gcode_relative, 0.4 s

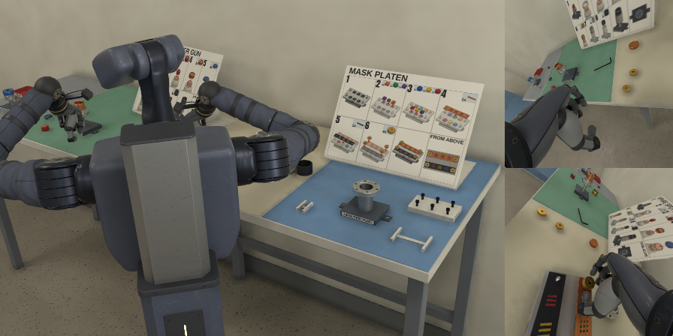R 608 -88 54, 0 0 -100, 91 42 0, 21, tips 17 21 106, 17 72 107, 6 44 74, -10 40 64, -22 40 57. L 600 271 121, 0 0 -100, -99 17 0, 26, tips 16 -18 107, 16 -76 108, 6 -43 74, -10 -40 66, -21 -39 59. Base. Camera -1040 -32 785, 88 -13 -45, -17 -98 -5

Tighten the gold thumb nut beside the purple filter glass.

T1 G91 G1 X-6.4 Y10.0 Z-0.7 A0.0 B0.0 C0.0 S18.4
T1 M100 (thumb) -0.2 3.1 -0.7
T1 M100 (index) 0.0 -2.6 -0.4
T1 M100 (ring) 0.0 1.2 0.0
T1 M100 (little) 0.8 -1.0 1.4
T2 G91 G1 X0.0 Y0.0 Z0.0 A0.0 B0.0 C0.0 S26.8
